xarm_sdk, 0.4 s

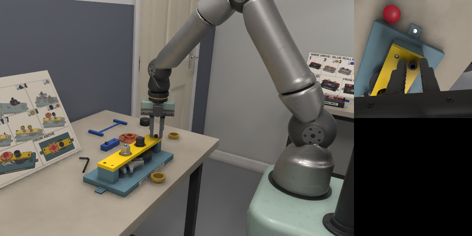R 517 -50 947, -1 0 -100, -87 -49 0, 20. Camera 52 833 1360, 38 -86 -33, -90 -43 8
arm.set_servo_cartesian([516.5, -49.8, 947.3, 179.8, 0.4, -60.7])
arm.set_gripper_position(157)

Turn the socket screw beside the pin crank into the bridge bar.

arm.set_servo_cartesian([516.4, -49.9, 947.7, 180.0, 0.6, -31.1])
